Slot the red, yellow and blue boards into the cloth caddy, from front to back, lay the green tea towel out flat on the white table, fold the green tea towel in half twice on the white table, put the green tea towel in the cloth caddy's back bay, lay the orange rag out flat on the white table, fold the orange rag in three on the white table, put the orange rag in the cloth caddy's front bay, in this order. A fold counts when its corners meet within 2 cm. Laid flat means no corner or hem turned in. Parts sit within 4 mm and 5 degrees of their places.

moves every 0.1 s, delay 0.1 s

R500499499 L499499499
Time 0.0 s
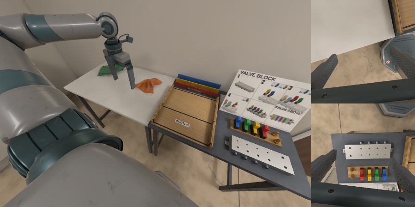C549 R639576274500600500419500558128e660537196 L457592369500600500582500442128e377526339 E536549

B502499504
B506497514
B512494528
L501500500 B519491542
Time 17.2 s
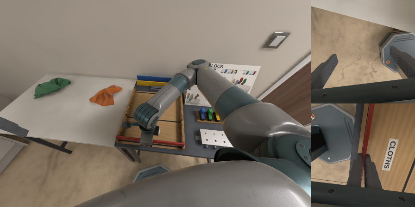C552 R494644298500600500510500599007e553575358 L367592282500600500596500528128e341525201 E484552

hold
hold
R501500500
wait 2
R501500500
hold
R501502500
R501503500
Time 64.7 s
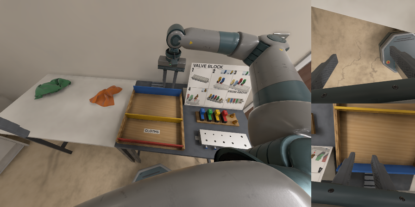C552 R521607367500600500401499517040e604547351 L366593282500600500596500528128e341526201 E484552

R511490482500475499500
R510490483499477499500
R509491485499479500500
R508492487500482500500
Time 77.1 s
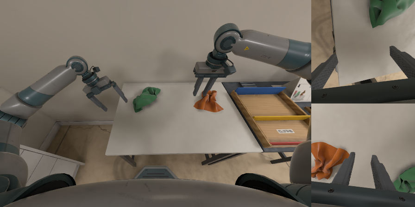C552 R559601346500600500400500500040e637545314 L445624345536593488592467522128e359586294 E500552

L550490513503507508500e541479552
L545489512504507509500e540476548
L541488511504506509500e539473544
L536489510505506510500e538471540
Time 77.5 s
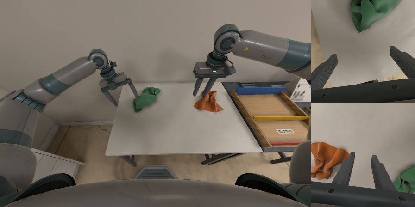C552 R559602346500600500400500500040e637545314 L461622349526596488596475514128e372580311 E500552

L532489510505505510500e537470536
L528489509505504510500e535470532
L524489508505504510500e532471527
L520490506505503509500e530473523
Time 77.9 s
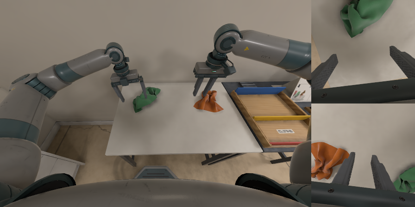C552 R559602346500600500400500500040e637545314 L471618353515599492599486508128e383570324 E500552

L517491506505503508500e527475519
L514492505505502507500
L511493505505502507500e521480513
L508493504504502506500
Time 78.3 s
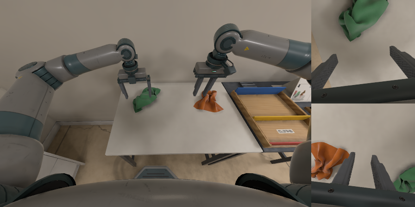C552 R559602346500600500400500500040e637545314 L476616355505600497600495504128e392562330 E500552

L506494503503501504500
L504496501502501503500e509490505
hold
hold
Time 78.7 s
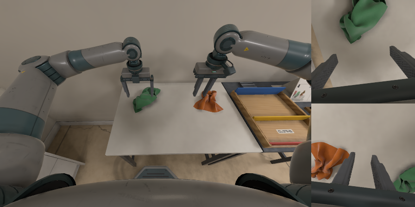C552 R559602346500600500400500500040e637545314 L478615356500600500600500503128e397558333 E500552

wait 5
L499498498
hold
hold
hold
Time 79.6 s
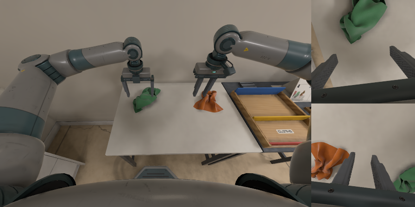C552 R559602346500600500400500500040e637545314 L478615356500600500600500503128e397557333 E500552

R498500500 L498500498500501500460
R497502501 L496500497500503500460
R495505503 L492500495500506500460
R493508505500501500500 L488501493500509500460
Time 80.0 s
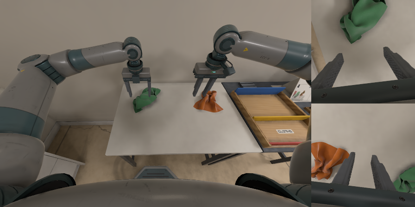C552 R559603346500600500400500500040e636546314 L478615356500600500600500502087e397557333 E500552

R489512507 L484502490500512500460
R485516510500501500500 L480504488500515500482
R482520512500501500500 L476505485500518500500
R481522515 L473506484500520500500
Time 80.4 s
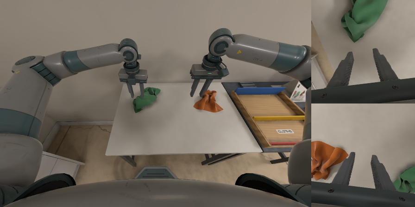C552 R556606349500600500400500500040e634548316 L474616353500600500599500490040e392558331 E500552

R481523515500501500500 L472506483500521500500
R482522515501502500500 L472506482500521500500
R483522515 L472505482500521500500
R484522515501502500500 L472504483500521500500
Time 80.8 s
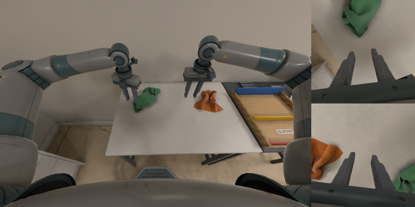C552 R550613354500600499400500502040e628552321 L466618348500600500595500468040e384559326 E500552

R483522515 L472504483500521500500
R483521516 L473504483500521500500
R482521516500501500500 L472505483500521500500
R483520517500502500500 L472506483500521500500
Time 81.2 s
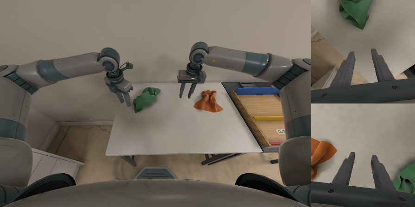C552 R545621359500600500400500503040e623556325 L457619343500600501585500447040e375560320 E500552

R483520516 L474507483500520500500
R483519515 L476506484500519500500
R486517512501501500500 L480505485500517500500
R488514510 L483503487500514501500
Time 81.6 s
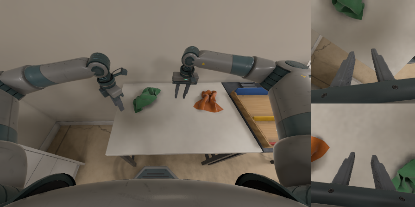C552 R540627364500600499400500505040e617560329 L449622338501600501571500429040e368561312 E500552

R492510506 L488501490500510501500
R494507503 L492500493500507501500
L496499496
hold
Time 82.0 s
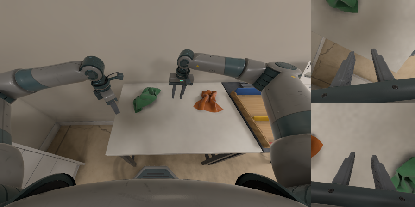C552 R536631367500600500400500506040e613562331 L444623335500600501561500421040e364561308 E500552

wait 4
L501499499
hold
hold
R499500500500501502496 L501499499
R497501501501503504500
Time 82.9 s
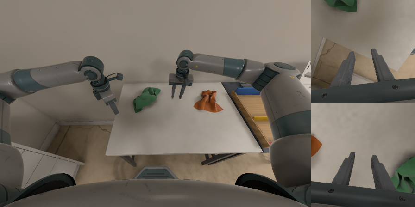C552 R536632367500600500400500506040e613562331 L444623335500600501560500420040e363561308 E500552

R492504502503505507500
R487506503504507510500
R483508504506509514500
R480509506507510516500
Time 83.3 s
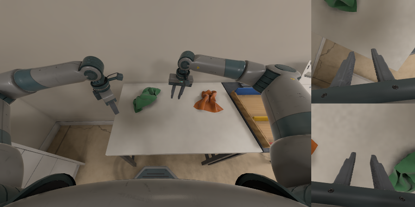C552 R534633368494600502401494510036e614564330 L444623335500600501560500420040e363561308 E500552

R478510507507510518500
R478511507507511518500
R477511506507511518500
R478509506508511518500
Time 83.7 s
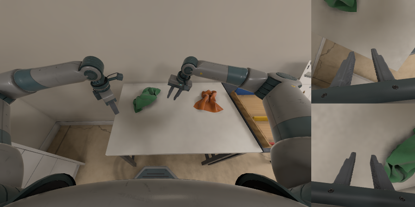C552 R527637370477597511405475520036e619571326 L444622335500600501560500420040e363561308 E500552

R479508507508511519500
R479507507508511519500e512525484
R479507507507512519500 Le500498501
R479508507507511519500
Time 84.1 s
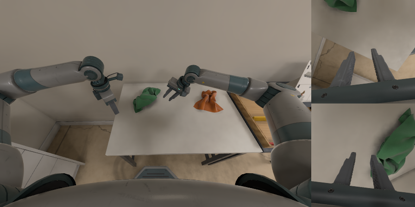C552 R520640373461589522415456528036e623579321 L444622335500600501560500420040e363561308 E500552

R479508507507511519500
R479508506508511518500
R479508506508511518500
R480508506508511518500
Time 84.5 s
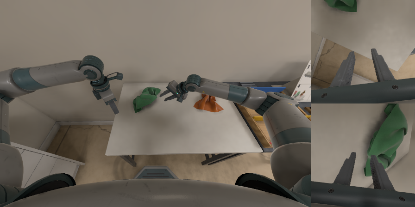C552 R513642375447578534430438534036e625588315 L444622335500600501560500420040e363559308 E500552

R482508506507511518500
R484506505506510516500
R488504504505508512500
R492502503504505509500
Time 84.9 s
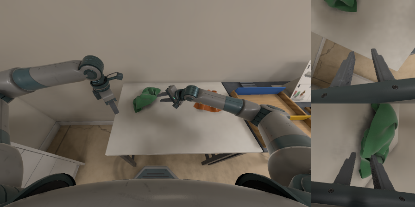C552 R507645378438564546447423536036e625600308 L444622335500600501560500420040e363559308 E500552

hold
hold
R499499499501501501500
hold
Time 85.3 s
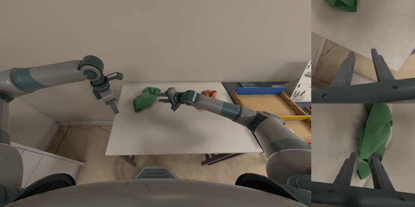C552 R505645379436558550455418536036e624606305 L444622335500600501560500420040e363559308 E500552

hold
hold
R500499500500500500490
R499500501
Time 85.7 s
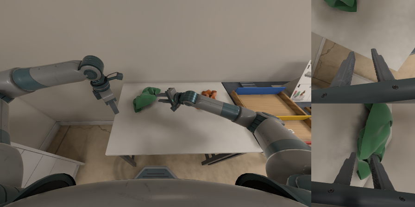C552 R505645378436557551455418536036e623606305 L444622335500600501560500420040e363559308 E500552

R498501503
R496502505
R494504507
R492506508
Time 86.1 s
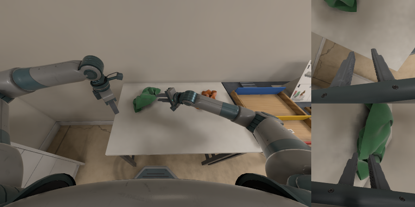C552 R504646380436558551455418536026e623607305 L444622335500600501560500420040e363559308 E500552

R490508509
R489509508
R490508507
R493506506
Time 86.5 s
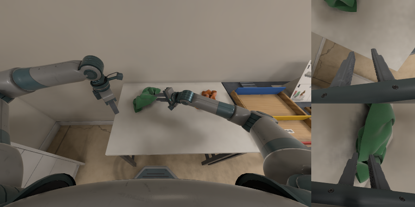C552 R501648382436558551455418536026e619608307 L444622335500600501560500420040e363559308 E500552

R495504504
R497503502
R498501501
hold
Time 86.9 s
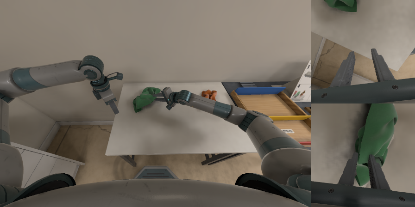C552 R499650384436558551455418536026e617609308 L444622335500600501560500420040e363559308 E500552

hold
hold
R500499499500500500490
R501499499500500500490
